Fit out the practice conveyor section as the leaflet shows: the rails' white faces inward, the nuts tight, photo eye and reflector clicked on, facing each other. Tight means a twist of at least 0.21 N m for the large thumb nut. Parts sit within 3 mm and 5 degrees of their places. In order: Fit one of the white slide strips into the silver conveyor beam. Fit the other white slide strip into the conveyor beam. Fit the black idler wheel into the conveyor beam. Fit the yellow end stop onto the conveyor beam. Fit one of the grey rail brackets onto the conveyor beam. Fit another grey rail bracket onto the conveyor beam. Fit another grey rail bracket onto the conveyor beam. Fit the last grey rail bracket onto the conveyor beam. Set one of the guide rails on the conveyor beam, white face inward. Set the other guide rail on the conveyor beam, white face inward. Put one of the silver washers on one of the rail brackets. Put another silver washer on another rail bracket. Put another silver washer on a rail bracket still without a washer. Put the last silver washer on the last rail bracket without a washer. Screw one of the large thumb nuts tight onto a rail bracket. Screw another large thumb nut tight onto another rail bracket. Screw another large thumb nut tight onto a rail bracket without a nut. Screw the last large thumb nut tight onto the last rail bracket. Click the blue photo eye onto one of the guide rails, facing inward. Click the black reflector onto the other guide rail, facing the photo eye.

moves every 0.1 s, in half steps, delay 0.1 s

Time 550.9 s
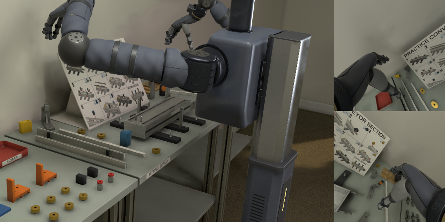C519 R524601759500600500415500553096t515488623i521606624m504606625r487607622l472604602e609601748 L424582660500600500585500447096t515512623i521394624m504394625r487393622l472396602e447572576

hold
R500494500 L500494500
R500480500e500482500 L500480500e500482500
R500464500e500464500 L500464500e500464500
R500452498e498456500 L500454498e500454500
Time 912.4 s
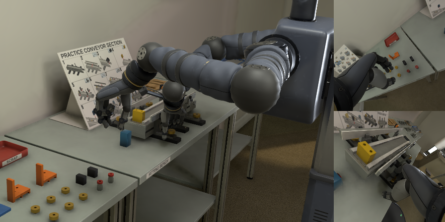C519 R514657646492600504517498599022t515520625i517569625m507544574r490540566l479539560e553588683 L477612546500600500592500460021t515472625i524435625m506436625r490460566l479461560e550561474

R512504518i497518500
R514502516
R512500510i497504499
R510500504i499494500
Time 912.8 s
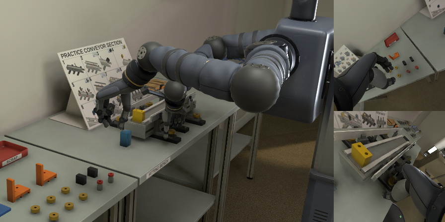C519 R515657650493600504517498599031t515520625i514588625m507544574r490540566l479539560e554588686 L477612547500600500592500460021t515472625i524435625m506436625r490460566l479461560e550561474

R508500502i501489501 L498502498
R510500502i502489500 L498502498
R512500502i501490500
R512500500i501490499
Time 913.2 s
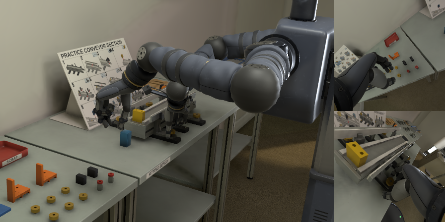C519 R517657650493600504517497598028t515520625i515581626m507544574r490540566l479539560e555588688 L477612547500600500592500460021t515472625i524435625m506436625r490460566l479461560e550561474

R512500494i500490499
R512500490i500490499
R510500488i500490499
R510500486i500489499
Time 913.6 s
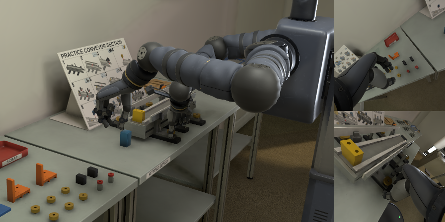C519 R520657650493600504517497598026t515520625i515578626m507544574r490540566l479539560e555589689 L477612547500600500592500460021t515472625i524435625m506436625r490460566l479461560e550561474

R508500486i501489499
R504500484i501488499
R500500482i502489499
R496500482i502488499
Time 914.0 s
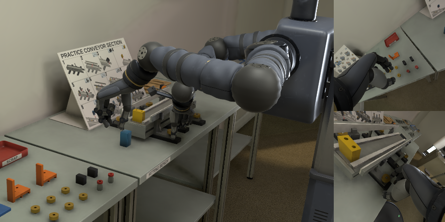C519 R522657648493600504517497598025t515520625i514576626m507544574r490540566l479539560e555589688 L477612547500600500592500460021t515472625i524435625m506436625r490460566l479461560e550561474

R496498484i503489498
R492498484i503489498
R488500488i502493499 L498500500
R486500490i501497500
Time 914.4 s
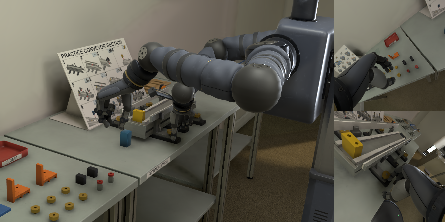C519 R522657645493600504517497598021t515520625i515569624m507544574r490540566l479539560e555590686 L477612546500600500592500460021t515472625i524435625m506436625r490460566l479461560e550561474

R486500492i501500500
R488502496i501503501
R488502498i501504501
R488502500i500506501 L500500502
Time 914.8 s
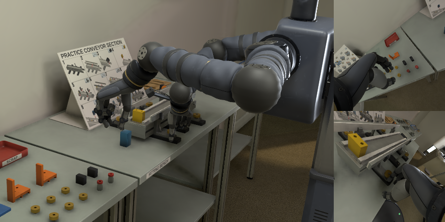C519 R520657643493600504517497598020t515520625i516566624m507544574r490540566l479539560e554590684 L477612546500600500592500460021t515472625i524435625m506436625r490460566l479461560e550561474

R486502504i500507501
R484502506i500508501e496490498
R484502506i500509501e496490498
R486502510i500511501e498494500
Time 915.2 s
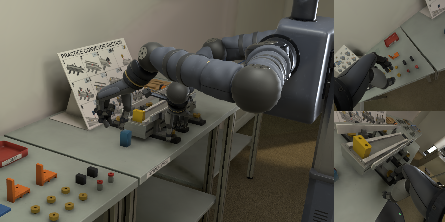C519 R517657643493600504517498599021t515520625i516568625m507544574r490540566l479539560e553590683 L477612546500600500592500460021t515472625i524435625m506436625r490460566l479461560e550561474

R490502514i500511501
R494502516i499512501
R496502518i499514501
R496502520i498515501
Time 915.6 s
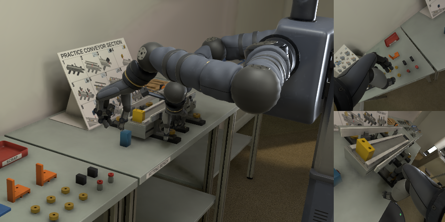C519 R515657644493600504517498599021t515520625i516568624m507544574r490540566l479539560e552589682 L477612546500600500592500460021t515472625i524435625m506436625r490460566l479461560e550561474

R498502520i498517501
R504502520i498518501
R508504520i497519501 L502498504
R512504520i497519501
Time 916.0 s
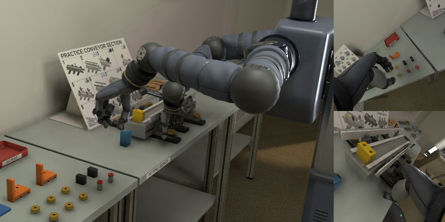C519 R514657646492600504516498599022t515520625i517571625m507544574r490540566l479539560e553588684 L477612546500600500592500460021t515472625i524435625m506436625r490460566l479461560e550561474

R514502516i496514500
R514500510i497505500
R510500504i499493500 L502500498
R508500502i501488500
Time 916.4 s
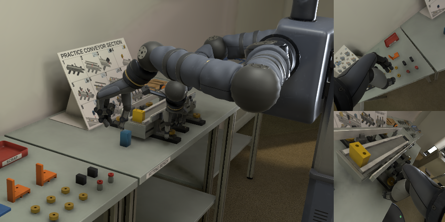C519 R516657650493600504517498599031t515520625i513588626m507544574r490540566l479539560e554588687 L477612547500600500592500460021t515472625i524435625m506436625r490460566l479461560e550561474

R508500504i502488500
R510500504i502490499
R512500500i501490499
R514500494i500491499
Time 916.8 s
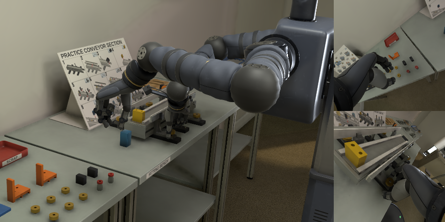C519 R518657651493600504517497598027t515520625i515579626m507544574r490540566l479539560e555588688 L477612547500600500592500460021t515472625i524435625m506436625r490460566l479461560e550561474

R512500488i500491499
R510500486
R510500486i501490499
R508498486i501489499
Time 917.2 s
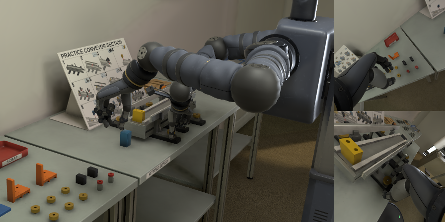C519 R520658650493600504517497598026t515520625i515578626m507544574r490540566l479539560e556589689 L477612547500600500592500460021t515472625i524435625m506436625r490460566l479461560e550561474

R504498484i501488499 L500500498
R500500482i501488498
R498500482i502488498
R496498484i502488498
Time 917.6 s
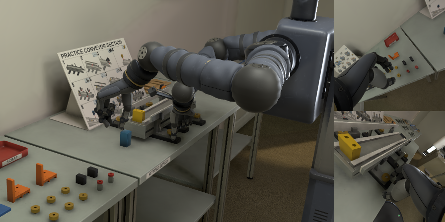C519 R522658648493600504517497598025t515520625i514576625m507544574r490540566l479539560e555590688 L477612547500600500592500460021t515472625i524435625m506436625r490460566l479461560e550561474

R492498486
R488500488i502493499
R488500490i502496500e492492488
R488500494i502499500 L498500502
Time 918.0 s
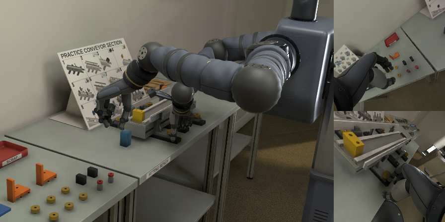C519 R521657645493600504517497598020t515520625i515566624m507544574r490540566l479539560e554590685 L477612546500600500592500460021t515472625i524435625m506436625r490460566l479461560e550561474

R486500496i501503501
R486500496i500505501
R486500500i500507502
R486500504i500508502
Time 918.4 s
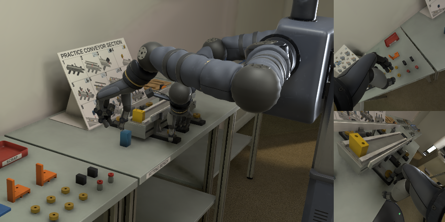C519 R519657643493600504517497598020t515520625i516566624m507544574r490540566l479539560e553589683 L477612547500600500592500460021t515472625i524435625m506436625r490460566l479461560e550561474

R486500506i500508501
R484502508i500510501
R486502510i499511501
R490502512i499512501
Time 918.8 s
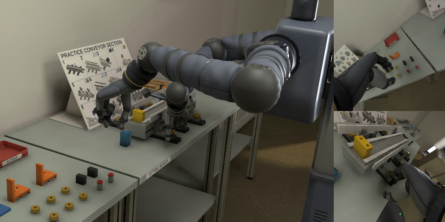C519 R516657643493600504517497599021t515520625i516568625m507544574r490540566l479539560e553589682 L477612546500600500592500460021t515472625i524435625m506436625r490460566l479461560e550561474

R492502516i499513501
R494502518i499514501
R494502520i499516501
R498502522i498517501
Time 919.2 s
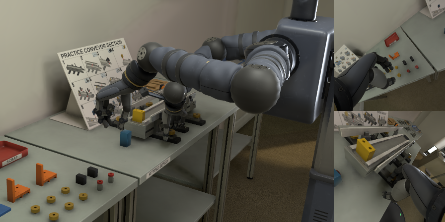C519 R515657644493600504517498599021t515520625i516568625m507544574r490540566l479539560e553589683 L477612546500600500592500460021t515472625i524435625m506436625r490460566l479461560e550561474

R502502522i498518501
R508502520i497519501
R512502518i497519500
R514502516i496515499
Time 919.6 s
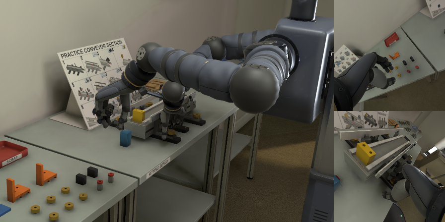C519 R514657647492600504516498599025t515520625i517577626m507544574r490540566l479539560e553588684 L476612546500600500592500460021t515472625i524435625m506436625r490460566l479461560e550561474

R514502512
R512500506i498499500
R510500502i501489501 L500500498
R510500502i502487501
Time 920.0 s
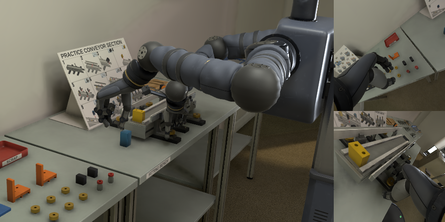C519 R517657650493600504517498599030t515520625i513587625m507544574r490540566l479539560e555588687 L477612547500600500592500460021t515472625i524435625m506436625r490460566l479461560e550561474

R510500504i502489500
R510500502i501489499 L502500500
Ri501490499
Ri500490499
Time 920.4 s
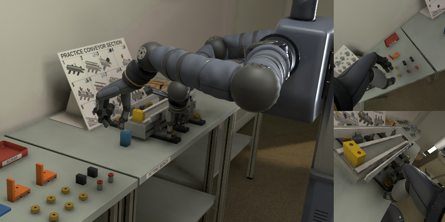C519 R518658651493600504517497598026t515520625i515579626m507544574r490540566l479539560e555589689 L477612547500600500592500460021t515472625i524435625m506436625r490460566l479461560e550561474

hold
Ri500490499
R502500494i501489499
R506500490
R510500486i501489499
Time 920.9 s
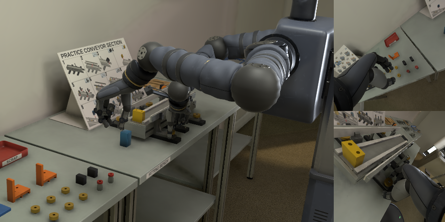C519 R519658651493600504517497598025t515520625i515577626m507544574r490540566l479539560e556589689 L477612547500600500592500460021t515472625i524435625m506436625r490460566l479461560e550561474

R510500486i501489498
R508498486i501488498
R508498484i501487498
R506500480
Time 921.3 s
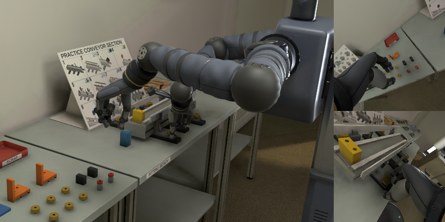C519 R520658650493600504517497598026t515520625i515577626m507544574r490540566l479539560e556589689 L477612547500600500592500460021t515472625i524435625m506436625r490460566l479461560e550561474

R502500478i501486498
R500498478
R499498476i501483497e492498486
R497500476i502482497e490496484
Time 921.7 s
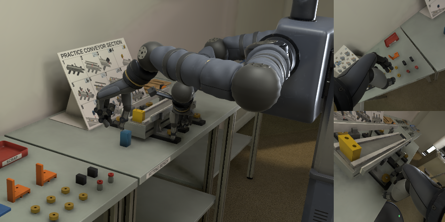C519 R522658648493600505518497598027t515520625i514579626m507544574r490540566l479539560e555590687 L477612547500600500592500460021t515472625i524435625m506436625r490460566l479461560e550561474

R490498482i503484497
R484498486
R482498488
R486500494i501498500e498508490
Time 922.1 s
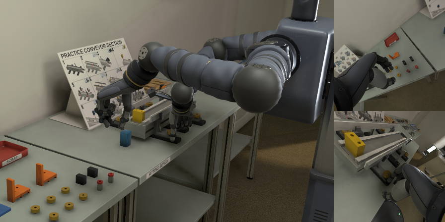C519 R520657644493600504517497598018t515520625i516562623m507544574r490540566l479539560e554590685 L477612546500600500592500460021t515472625i524435625m506436625r490460566l479461560e550561474

R492500496i499510503e502514494 L500500502
R492500498i498513503e502512496 L502498502
R490500502e502510496
R488500504i499509501e500502498
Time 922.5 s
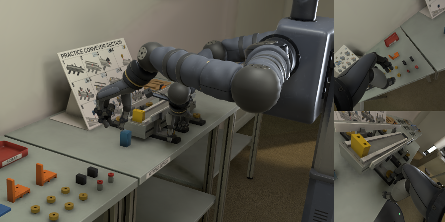C519 R518657643493600504517498599020t515520625i515567625m507544574r490540566l479539560e554592683 L477612547500600500592500460021t515472625i524435625m506436625r490460566l479461560e550561474

R486502508i500510501e496492498
R488502510i500510501e496488500
R488502514i500511501e498490504
R490502518i500513501
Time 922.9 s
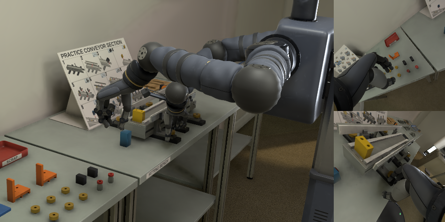C519 R516657643493600504517497599021t515520625i515568625m507544574r490540566l479539560e553591682 L477612546500600500592500460021t515472625i524435625m506436625r490460566l479461560e550561474

R494504520i500514501
R496502520i500515501
R500502520i499516501
R504504522i499517501
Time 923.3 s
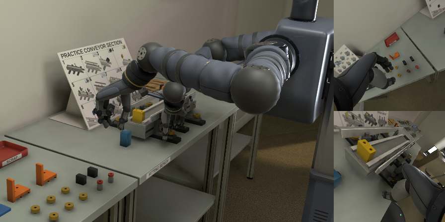C519 R514657645493600504517498599021t515520625i516568625m507544574r490540566l479539560e553590683 L477612546500600500592500460021t515472625i524435625m506436625r490460566l479461560e550561474

R505504524i498519501
R505504526i498522501
R507504528i497525501
R511504528i497527501
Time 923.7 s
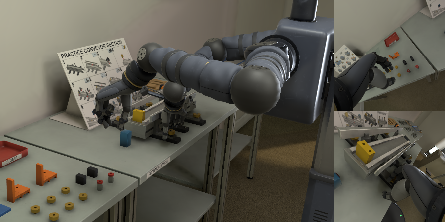C519 R514657646492600503516498599019t515520625i517564624m507544574r490540566l479539560e554590685 L477612546500600501592500460021t515472625i524435625m506436625r490460566l479461560e550561474

R502500504500500500500i496531501
Ri496534501
Ri496532499
R506502516i496530498
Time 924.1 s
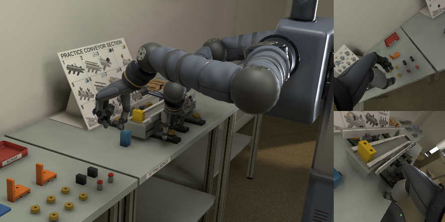C519 R514657645492600502515499599022t515520625i516570625m507544574r490540566l479539560e553590684 L477612546500600500592500460021t515472625i524435625m506436625r490460566l479461560e550561474

Ri496530498
Ri496530498
Ri496531498
R500502508502504498500
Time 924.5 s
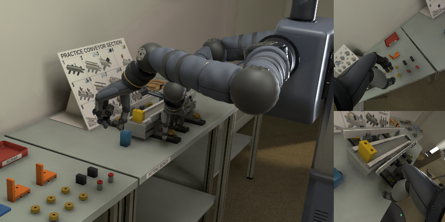C519 R514657645492600502515499599023t515520625i516571625m507544574r490540566l479539560e554590684 L477612546500600501592500460021t515472625i524435625m506436625r490460566l479461560e550561474

R490504496504506498500i496532497e497522476
R490500494e498522478
R498492502e498504492
R502484510502502500500i498518497e496486502 L502498502
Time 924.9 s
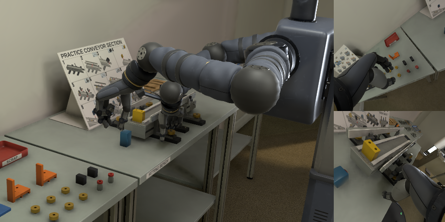C519 R512657642493600503517498599029t515520625i513584625m507544574r490540566l479539560e553593680 L477612546500600500592500460021t515472625i524435625m506436625r490460566l479461560e550561474

R508482506i499502500e498484508
R506486502i501486503e498488504
Ri503477503
Ri502479501
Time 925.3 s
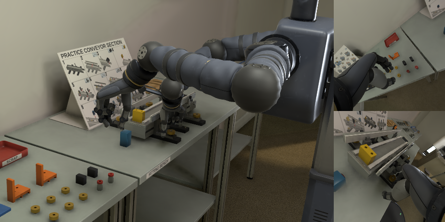C519 R513654644493600504518497598033t515520625i513592625m507544574r490540566l479539560e552590681 L477612547500600500592500460021t515472625i524435625m506436625r490460566l479461560e550561474

Ri502487500
Ri501494500
hold
R508498514500500498500
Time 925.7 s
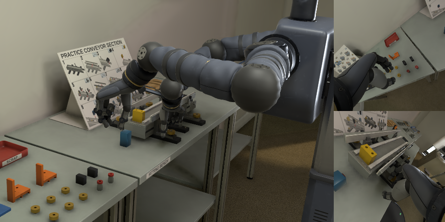C519 R513654643493600504518497598025t515520625i515575625m507544574r490540566l479539560e552590681 L477612547500600500592500460021t515472625i524435625m506436625r490460566l479461560e550561474

R519498534496500494500e511488536
R525500547494500490500e515472550
R527500551494500490500e517476548
R521506536496500494500e515492534 L500500502
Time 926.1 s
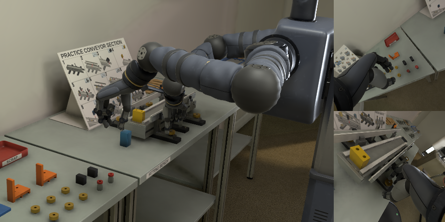C519 R517654651498600502517499598024t515520625i515574626m507544574r490540566l479539560e554587687 L477612546500600500592500460021t515472625i524435625m506436625r490460566l479461560e550561474

R510516514e508504512
R500518500
R498514498
hold
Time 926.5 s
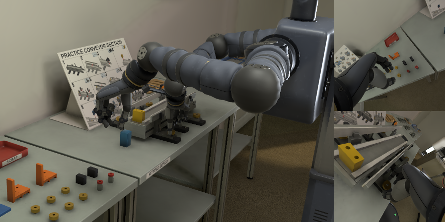C519 R519657654500600500518500598024t515520625i515574626m507544574r490540566l479539560e556587691 L477612546500600500592500460021t515472625i524435625m506436625r490460566l479461560e550561474

hold
L502498502
hold
R500500500
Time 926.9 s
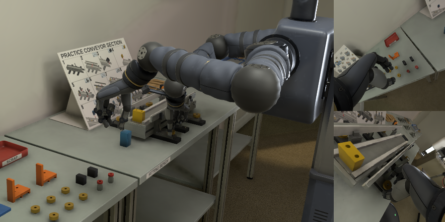C519 R519657654500600501518500598024t515520625i515574626m507544574r490540566l479539560e556587691 L477612547500600500592500460021t515472625i524435625m506436625r490460566l479461560e550561474

hold
Rt500505500i500494500
hold
Ri500494500
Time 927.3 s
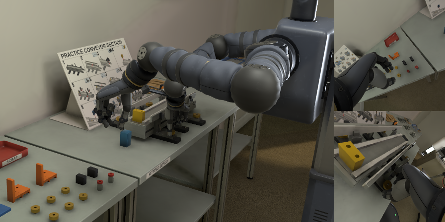C519 R519657654500600501518500598021t515522625i515571626m507544574r490540566l479539560e556587691 L477612547500600500592500460021t515472625i524435625m506436625r490460566l479461560e550561474

Rt500505500i500494500 L500500500
Rt500505500i500494500
Rt500505500i500499500
Rt500502499i500495499
